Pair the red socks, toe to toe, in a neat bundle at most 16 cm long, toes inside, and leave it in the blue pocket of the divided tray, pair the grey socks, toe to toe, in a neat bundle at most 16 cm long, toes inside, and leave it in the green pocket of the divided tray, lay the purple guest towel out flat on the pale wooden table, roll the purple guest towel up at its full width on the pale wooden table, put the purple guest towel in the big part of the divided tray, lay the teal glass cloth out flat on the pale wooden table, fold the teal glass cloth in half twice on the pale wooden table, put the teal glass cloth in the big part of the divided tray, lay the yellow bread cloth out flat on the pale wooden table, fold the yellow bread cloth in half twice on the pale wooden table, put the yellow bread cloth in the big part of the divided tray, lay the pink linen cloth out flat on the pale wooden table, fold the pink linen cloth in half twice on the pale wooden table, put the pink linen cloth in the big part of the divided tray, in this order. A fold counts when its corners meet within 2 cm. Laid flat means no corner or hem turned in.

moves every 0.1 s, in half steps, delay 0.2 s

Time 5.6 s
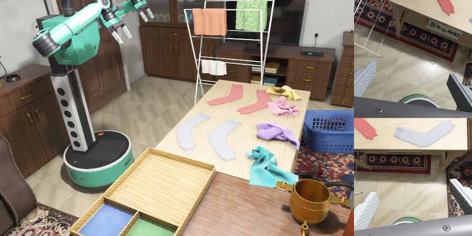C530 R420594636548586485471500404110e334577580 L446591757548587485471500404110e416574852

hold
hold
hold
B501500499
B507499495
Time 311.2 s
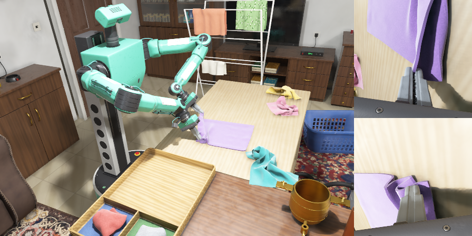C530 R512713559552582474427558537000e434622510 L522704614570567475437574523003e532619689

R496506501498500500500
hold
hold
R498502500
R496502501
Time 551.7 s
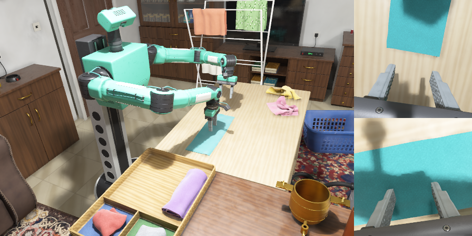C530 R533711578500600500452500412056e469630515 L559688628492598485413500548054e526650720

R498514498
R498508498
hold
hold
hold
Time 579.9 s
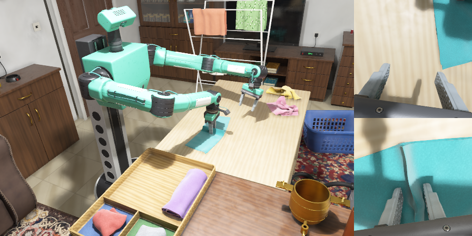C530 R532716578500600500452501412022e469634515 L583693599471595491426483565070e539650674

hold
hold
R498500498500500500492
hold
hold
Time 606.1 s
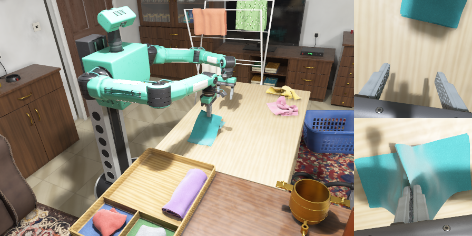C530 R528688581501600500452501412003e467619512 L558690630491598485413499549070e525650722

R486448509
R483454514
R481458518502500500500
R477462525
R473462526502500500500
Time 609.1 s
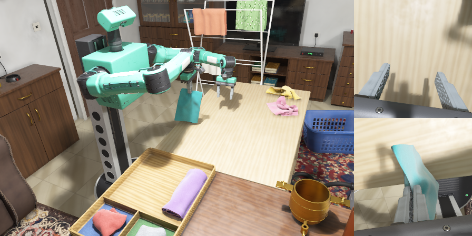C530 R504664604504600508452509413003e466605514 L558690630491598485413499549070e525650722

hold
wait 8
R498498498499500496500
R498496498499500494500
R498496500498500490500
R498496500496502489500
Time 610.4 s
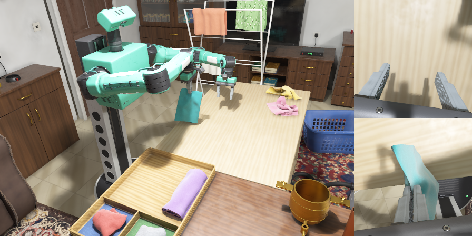C530 R504664604506600507452509413003e466604514 L558690630491598485413499549070e525650722

R498496500495502487500
R500496500495502487500
R498496500493500487500
R498496500493500487500
R498496500495502487500
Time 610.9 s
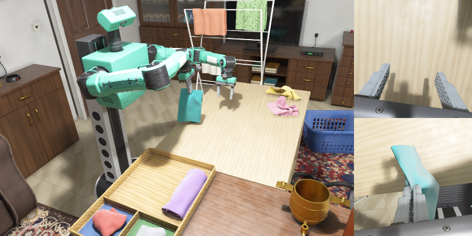C530 R505663604517599502452510413003e465600516 L558690630491598485413499549070e525650722

R498496500496502489500
R498494500496500491500
R498496500496500493500
hold
hold
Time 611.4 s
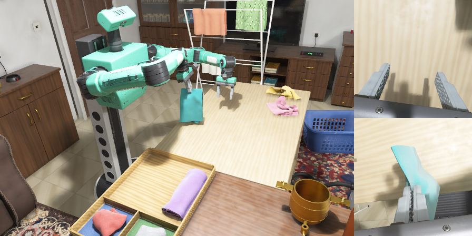C530 R505663604526597498453511413003e465597518 L558690630491598485413499549070e525650722

hold
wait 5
R495502497503500497500
R493506495507500496500
R490514492511500494500e489512476
R487518488513500493500
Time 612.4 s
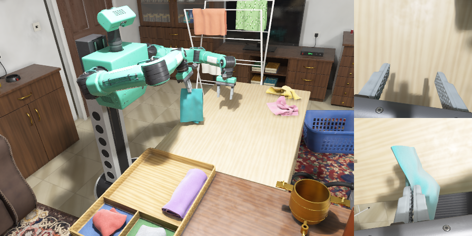C530 R505663604527596499453512413003e465598516 L558690630491598485413499549070e525650722

R486522484513500493500
R484522483513500493500
R486522483513502493500
R486522483513502493500
R488524482511500494500
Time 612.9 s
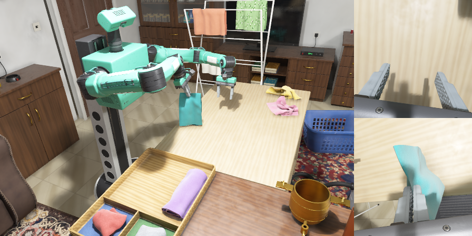C530 R502669601533594509454524415003e460603507 L558690630491598485413499549070e525650722

R488526480509500494500
R487526478509500494500
R487524478509500494500
R487526476509500496500
R487526476509500496500
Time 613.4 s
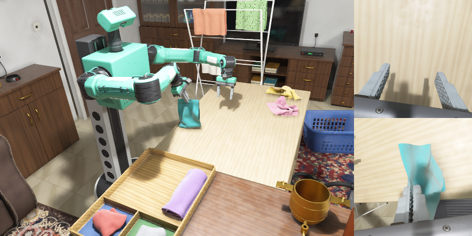C530 R499676596538591517455534418003e455611497 L558690630491598485413499549070e525650722

R484528475507500494500
R482528473507500494500
R482528473509500496500
R484526473509500496500
R482526473509500494500
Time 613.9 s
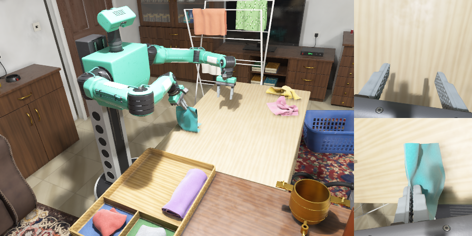C530 R496683589541588524456542420003e447619488 L558690630491598485413499549070e525650722

R482526473507500494500
R482526473507500496500
R484528473509500496500
R484528471509500494500
R482528471509500494500
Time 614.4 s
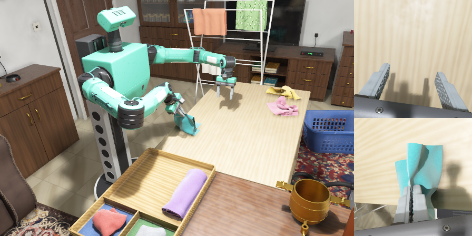C530 R492690583544584530458549424003e437628480 L558690630491598485413499549070e525650722

R482524471509500496500e449522472
R484524471509500496500e449518474
R484524473507500494500
R482524475507500494500
R482522475507500496500
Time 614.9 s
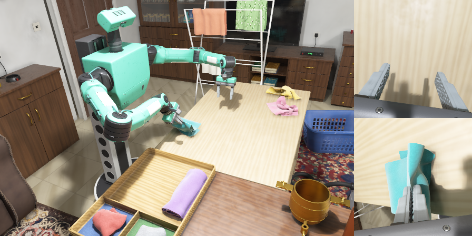C530 R488698575548580536460557428003e423635472 L558690630491598485413499549070e525651722

R484522475507500496500
R484522473505500497500
R484524473505500497500
R482524473505500497500
R482524473505500497500
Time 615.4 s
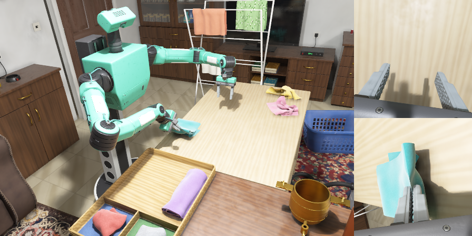C530 R484704568550576541462562431003e411640468 L558690630491598485413499549070e525651722

R482522475505500497500
R482520475505500497500
R483518477
R485514479503500497500e470494494
R487510478503500497500
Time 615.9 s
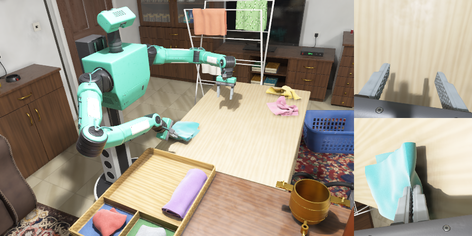C530 R480710562552573544464566434003e399642466 L558690630491598485413499549070e525651722

R487508478503500497500
R488508480
R490506482502500500500
R491502486502500500500
R494500491
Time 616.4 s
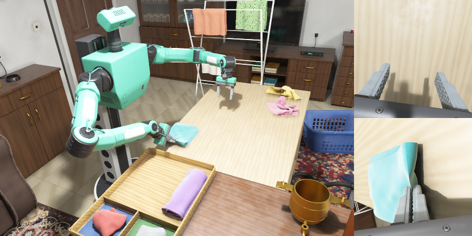C530 R477713556554571546465568436003e392640464 L558690630491598485413499549070e525650722

R495498497
R498498498
hold
hold
hold
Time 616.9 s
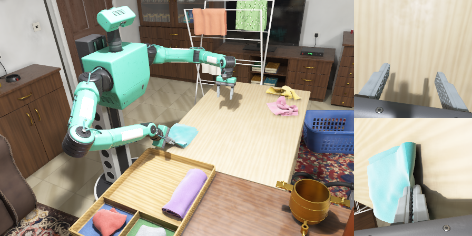C530 R476713554554571546465569436003e391640464 L558690630491598485413499549070e525650722

L483502496498500500505
L465506489495500503506
L447512483491500504500
L438514478487500505504
L431516476487500507500
L431516476487500507504
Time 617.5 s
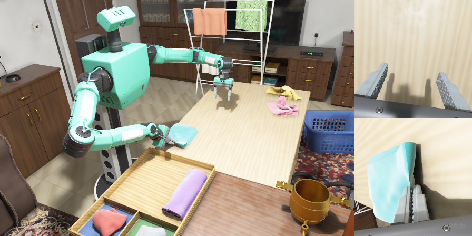C530 R476713554554571546465569436003e391640464 L550692627489597481413500549080e523652724

L427518475487500507500
L426520477487500507504
L424520479487500507500
L428518481487500507500
L441514484489500506500
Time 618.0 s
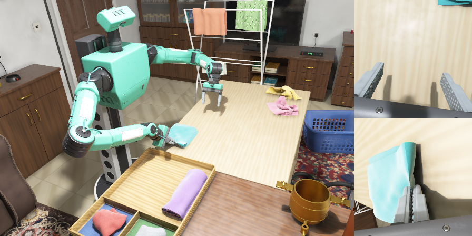C530 R476713554554571546465569436003e391640464 L532697621483594470413500548088e519655728

L456510487491500506500
L476504493
L491500498498500500505
hold
L498498500
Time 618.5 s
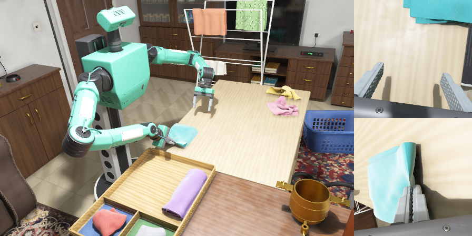C530 R476713554554571546465569436003e391640464 L521700618479591463412500548088e517657729

L498498500500500500497
hold
hold
hold
hold
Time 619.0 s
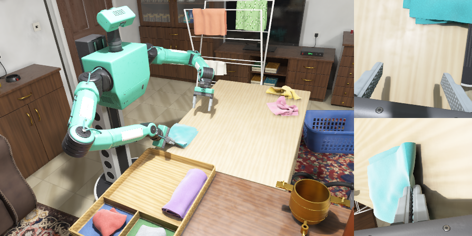C530 R476713554554571546465569436003e391640464 L521700618479591463412500548090e517657729

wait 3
R498494500496500501500 L498498502500500500505
R500488500491500504500 L498496500500500500507
R500482500484500510500
R498484498480500510500 L498496498500500500504
R496486499480498510500 L496496499
R495490495482498510500 L493496497
R491494486485500507500 L490496492
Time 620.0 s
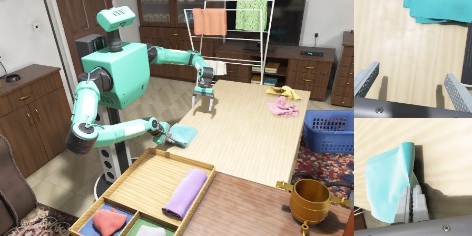C530 R476710554549579537461558429003e398635464 L521700617479591463412500548101e517657729

R487496478491500504500 L485498487500500500504
R486498472493500504500e487478495 L482498483
R485498470495500503500 L480498484
R486498472497500503500 L481498486
R487498476 L481498486
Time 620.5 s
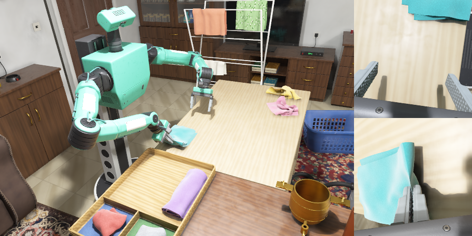C530 R474709549544585529459548423003e397630464 L518700614479591463412500548105e519660726

R487500478 L481500486e505502487
R488502480 L481502486500500500503e505502487
R490502482 L483500489e506506489
R493502487 L486500493
L493498495
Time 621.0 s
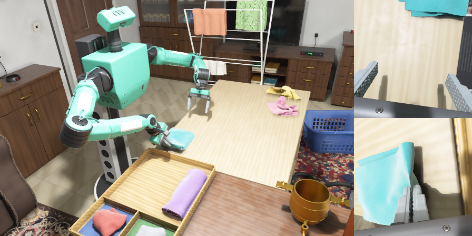C530 R471709543543585529458547423003e390628463 L513700611479591463412500548108e520661723

R500498498
hold
R498498500
hold
hold
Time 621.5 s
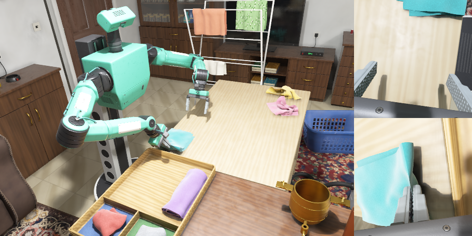C530 R471710541543585529458547423003e389628463 L512700610479591463412500548108e521662722

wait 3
R500498502
hold
hold
R498500500
hold
hold
R498506500502500498500
R496512501505500497515
R496514499507502496504
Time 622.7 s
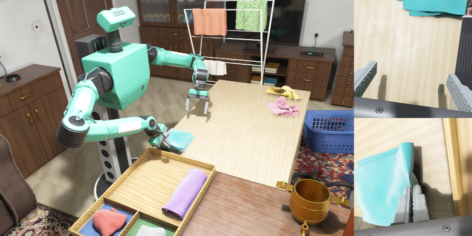C530 R471710542543585529458547423003e389628463 L512700610479591463412500548108e521662722

R496510499509502494500
R493500497505500495509
R491490496502500500516
R490480490500500500500
R487474486
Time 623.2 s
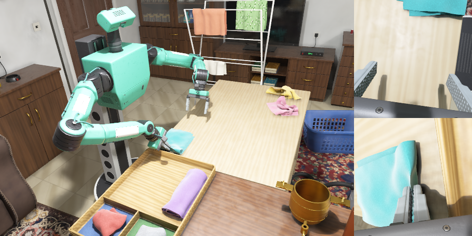C530 R470712541547582533459553425020e384630463 L512700610479591463412500548108e521662722

R486470484498500502500
R488468490495498507506
R493460495489496515500e523458501
R497452503482494522503e554442503
R496446509477494527500
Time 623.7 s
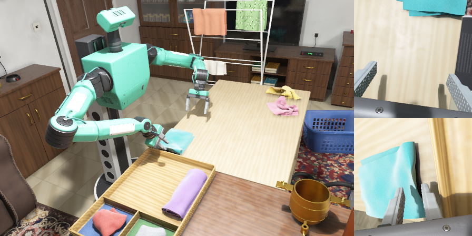C530 R467705538544584531458550424026e380624463 L512700610479591463412500548108e521662722

R495444513478494529503
R498446519479496527500
R503450524480496523503
R507454541482498520500
R513458559484498520503e612442546
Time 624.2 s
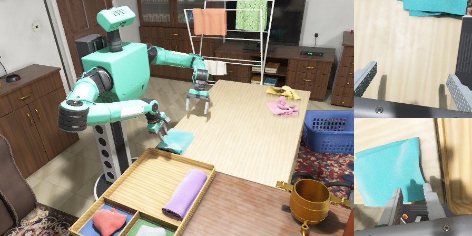C530 R467691540521596516453525415035e400608466 L512700610479591463412500548108e520661722

R517462572486498519500e626442561
R521464577485498517500e621448570
R517472568487500515500e602462566
R513482552492500512500e572478552
R508488527497500505500e539488529
